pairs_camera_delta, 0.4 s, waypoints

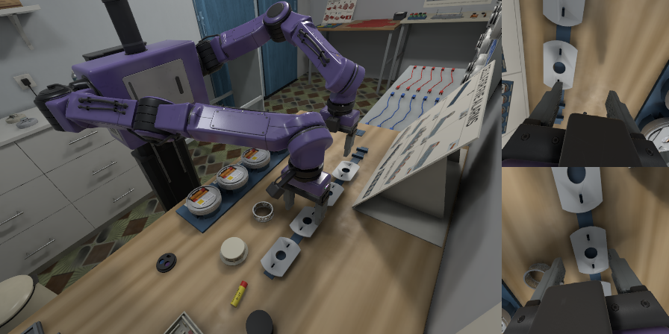R 129 106 544, 13 77 62, 75 33 -57, 70. L 256 -60 687, 12 77 63, -75 -34 56, 70. Base. Camera 485, -13 -77 -62

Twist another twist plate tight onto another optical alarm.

R: position x=-1 y=+0 z=+1 rotation rx=+0.1 ry=+0.3 rz=+0.4 | L: position x=+31 y=+50 z=-25 rotation rx=-0.5 ry=+0.3 rz=-0.3 | base forward=+1 left=+0 turn_left=+0.1
